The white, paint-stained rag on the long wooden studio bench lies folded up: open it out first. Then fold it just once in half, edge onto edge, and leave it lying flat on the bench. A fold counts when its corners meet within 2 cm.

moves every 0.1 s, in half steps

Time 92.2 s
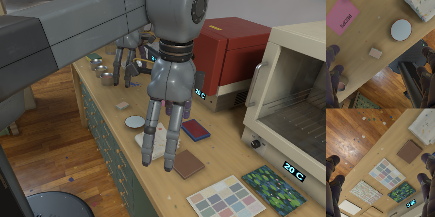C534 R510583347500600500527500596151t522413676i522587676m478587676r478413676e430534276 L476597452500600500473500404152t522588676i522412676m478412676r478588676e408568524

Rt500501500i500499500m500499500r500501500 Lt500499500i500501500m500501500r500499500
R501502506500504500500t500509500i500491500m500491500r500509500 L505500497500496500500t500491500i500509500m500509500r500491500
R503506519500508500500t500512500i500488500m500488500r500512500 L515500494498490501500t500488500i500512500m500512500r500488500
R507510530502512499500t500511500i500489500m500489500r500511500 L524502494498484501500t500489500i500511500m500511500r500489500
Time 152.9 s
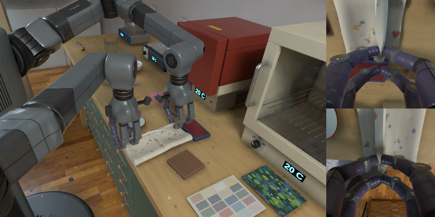C534 R476633393498600498555500416001t522488674i522508673m478507673r478493673e443561292 L524632424508599506446500584002t522511675i522490675m478492674r478507674e450541497

hold
Rt500514494i500481491m500483491r500517491 Lt500493497i500510496m500507497r500493497
Rt500503498i500496498m500498498r500502498 Lt500501499i500500499m500497500r500503500
Rt500493501i500510502m500512502r500488502 Lt500509500i500490501m500488502r500513502
Rt500490502i500514503m500515503r500485503 Lt500510500i500488501m500486502r500514502
Rt500490502i500515503 Lt500508501i500489502
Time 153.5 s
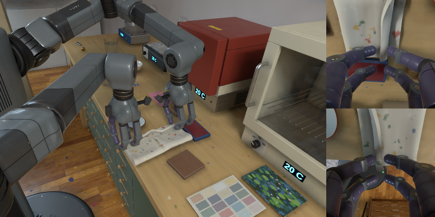C534 R476633393498600498555500416019t522480676i522519675m478518675r478482675e443561292 L524632424508599506446500584021t522521676i522481675m478481676r478519676e450541497

Rt500495501i500507502 Li500495501
Rt500499500i500502500 Lt500501500r500502500
hold
R497498504t500501500 L497498504
R495496507i500499500 L493496508
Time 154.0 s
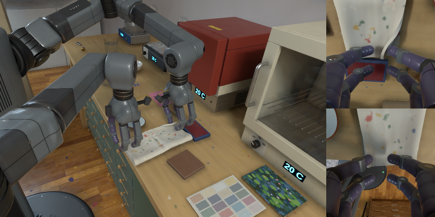C534 R476633394498600498555500416026t522477676i522523676m478522676r478478676e443561292 L523632424508599506446499584025t522522676i522478676m478478676r478522676e450541497

R491492514 L491492514
R487488518 L489488517
R490484514 L490484514
R495478507 L495480507
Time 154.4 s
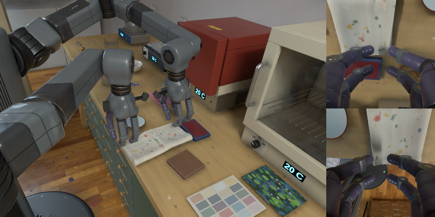C534 R474630397498600498555500416025t522478676i522522676m478522676r478478676e443560294 L521630427509599506446500584025t522522676i522478676m478478676r478522676e446542501

R499468503 L498468501
R501458497 L501456497
R501444497 L503444496e497492499
R503436496 L503436496
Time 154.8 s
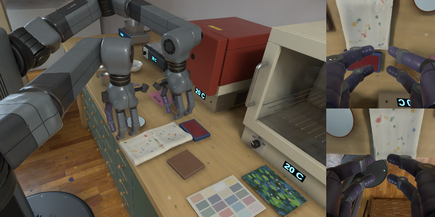C534 R474621397498600499555500416025t522478676i522522676m478522676r478478676e443557294 L521621427509599506446500584025t522522676i522478676m478478676r478522676e445540501

R503434496 L503434496
R502436495 L502434495
R502442495e495472503 L502442495
R503452496e495474503 L502452495
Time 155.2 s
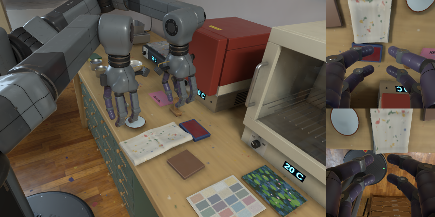C534 R475607396498600499555500416025t522478676i522522676m478522676r478478676e442551294 L522607426509599506446500584025t522522676i522478676m478478676r478522676e444536500

R504470498 L501470497
R502488499
hold
hold
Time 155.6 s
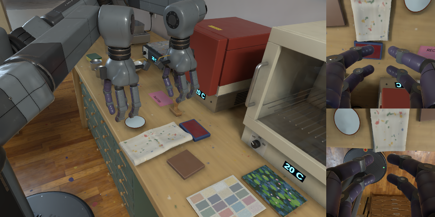C534 R475603396498600499555500416025t522478676i522522676m478522676r478478676e441549294 L522603426508599506446500584025t522522676i522478676m478478676r478522676e444535499

hold
hold
hold
hold
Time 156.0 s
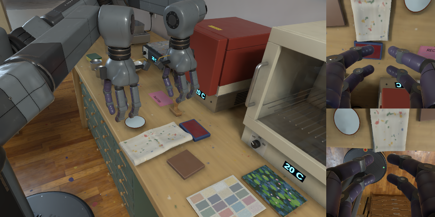C534 R475603395498600498555500416025t522478676i522522676m478522676r478478676e441549294 L522603426508599506446500584025t522522676i522478676m478478676r478522676e444535499

hold
hold
hold
hold
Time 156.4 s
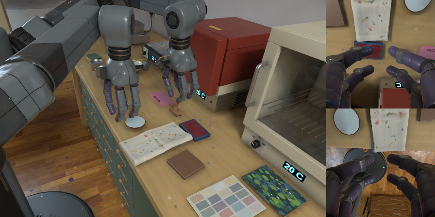C534 R475603395498600498555500416025t522478676i522522676m478522676r478478676e441549294 L522603426508599506446500584025t522522676i522478676m478478676r478522676e444535499

done
